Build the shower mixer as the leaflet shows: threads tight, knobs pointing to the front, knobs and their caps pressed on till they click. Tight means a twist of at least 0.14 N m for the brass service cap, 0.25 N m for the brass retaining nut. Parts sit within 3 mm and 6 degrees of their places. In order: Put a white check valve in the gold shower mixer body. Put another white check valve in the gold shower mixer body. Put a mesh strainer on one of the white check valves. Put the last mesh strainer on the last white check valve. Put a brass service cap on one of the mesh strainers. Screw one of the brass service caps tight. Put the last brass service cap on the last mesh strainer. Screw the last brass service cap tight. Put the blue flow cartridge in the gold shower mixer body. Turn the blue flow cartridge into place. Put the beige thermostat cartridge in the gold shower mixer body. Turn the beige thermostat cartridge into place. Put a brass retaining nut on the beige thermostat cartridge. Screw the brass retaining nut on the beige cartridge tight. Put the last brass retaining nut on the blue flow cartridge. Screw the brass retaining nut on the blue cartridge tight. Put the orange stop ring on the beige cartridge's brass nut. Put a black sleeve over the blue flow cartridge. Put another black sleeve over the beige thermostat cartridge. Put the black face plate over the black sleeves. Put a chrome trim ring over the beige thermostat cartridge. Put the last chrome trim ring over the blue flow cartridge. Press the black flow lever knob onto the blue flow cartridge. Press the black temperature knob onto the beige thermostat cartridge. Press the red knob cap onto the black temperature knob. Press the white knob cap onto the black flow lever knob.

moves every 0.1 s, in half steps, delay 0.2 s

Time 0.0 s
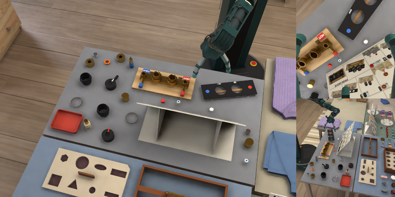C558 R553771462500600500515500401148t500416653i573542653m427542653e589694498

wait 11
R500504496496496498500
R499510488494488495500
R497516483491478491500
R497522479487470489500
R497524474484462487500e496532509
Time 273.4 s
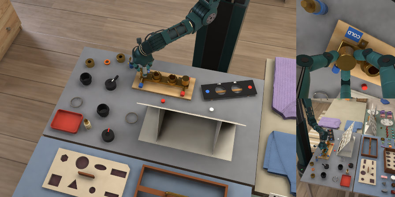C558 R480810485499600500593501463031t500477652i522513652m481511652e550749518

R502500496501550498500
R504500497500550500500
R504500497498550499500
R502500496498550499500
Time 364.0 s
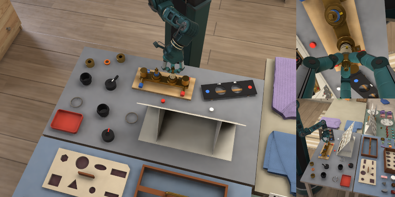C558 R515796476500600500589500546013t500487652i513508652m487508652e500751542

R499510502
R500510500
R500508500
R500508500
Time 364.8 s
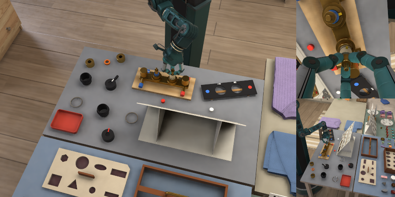C558 R515801476500600500589500546013t500487652i513508652m487508652e500751542

R500506500
R500506500
R500504500
hold
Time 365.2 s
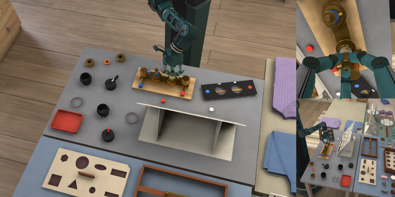C558 R515802476500600500589500546013t500487652i513508652m487508652e500751543

hold
Rt500506497i492496496m508496496
Rt500502499i497499499m503499499
Rt500499500i501500500m499500500
R500500500t500499500i501501500m499501500
Rt500498500i502501500m498501500
Rt500498500i502501500m498501500
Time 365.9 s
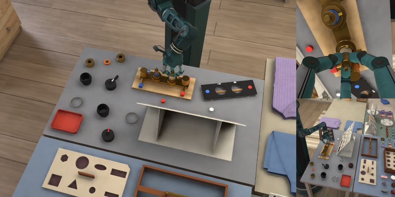C558 R515803476500600500589500546015t500485652i514508652m486508652e500751543

Rt500494500i505503500m495503500
Rt500494500
Rt500495500
hold
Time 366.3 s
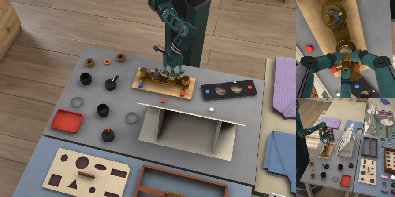C558 R515803476500600500589500546021t500482652i516509652m483510652e500751543

R500500500500498500500
R500500500500484500500
R501500498500466500500
R500500500500446500500
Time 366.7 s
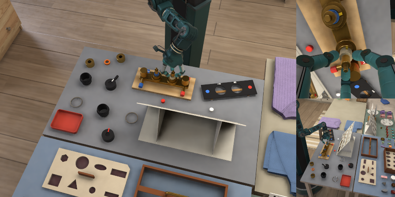C558 R515803476500600500588500547029t500478652i520511652m480512652e500751543

R500500500500430500500
R500500500500422500500
R500500500500420500500
R499500502498418499500
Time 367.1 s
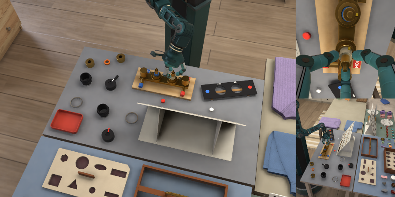C558 R515803476500600501561499579029t500477652i520511652m480512652e497751548

R499500502498424499500
R498498499498452499500
hold
R500500500
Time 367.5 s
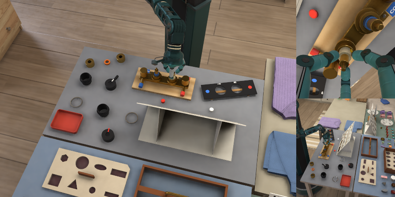C558 R515803476500600501511499599029t500477652i520511652m480512652e495750555

R499502502500500500500t500503500i498499500m502499500
Rt500505500i496498500m504498500
Rt500505500
R500500500t500505500i496498500m504498500
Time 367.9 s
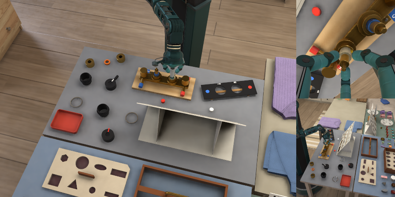C558 R515803476500600500508500600027t500479652i519511652m480511652e494750556

Rt500505500i496497500m504498500
Rt500505500i496498500m504498500
Rt500500499i496497500m500500499
Rt500499499i495497500m500500499
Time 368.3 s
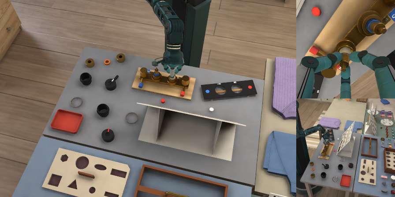C558 R515803476500600500508500600018t500484653i514508653m484509653e494750556

hold
Ri495497500
Rt500503499i497498498m503498499
Rt500506498i493496496m507496497
Rt500507497i493496494m508495496
